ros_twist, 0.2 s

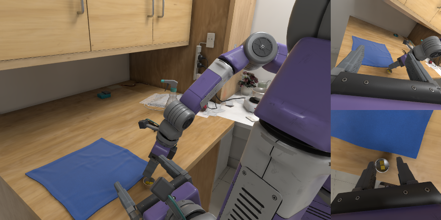R 504 219 811, 35 15 -93, 39 -92 0, 48. L 365 413 980, 93 -36 -7, -33 -91 26, 94. Camera 134 676 1279, 53 -75 -40, -81 -59 4

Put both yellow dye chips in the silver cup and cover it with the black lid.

right_twist: {linear: {x: 0.059, y: -0.164, z: 0.091}, angular: {x: 0.00, y: 0.00, z: 0.00}}
right_gripper: {position: 0.072}
left_twist: {linear: {x: 0.000, y: 0.000, z: 0.000}, angular: {x: 0.00, y: 0.00, z: 0.00}}
left_gripper: {position: 0.094}
